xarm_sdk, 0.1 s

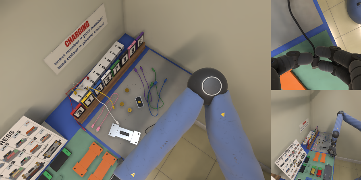R 485 -541 852, 0 0 -100, -21 98 0, 6, tips 0 -17 158, 15 7 160, -15 15 159. Base. Camera 427 -610 1880, -8 -35 -94, -98 19 1
arm.set_servo_cartesian([485.3, -541.2, 852.5, -179.9, -0.1, -167.8])
arm.set_gripper_position(31)
arm.move_thumb(0.0, -16.7, 157.7)
arm.move_index(15.2, 7.3, 160.2)
arm.move_middle(-15.2, 15.5, 159.3)
base.move(0.0, 0.0, 0.0)

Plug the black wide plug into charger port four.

arm.set_servo_cartesian([485.1, -541.1, 868.0, -179.9, -0.2, -167.8])
arm.set_gripper_position(0)
arm.move_thumb(0.0, -14.0, 155.9)
arm.move_index(15.2, 4.3, 159.2)
arm.move_middle(-15.2, 13.6, 159.3)
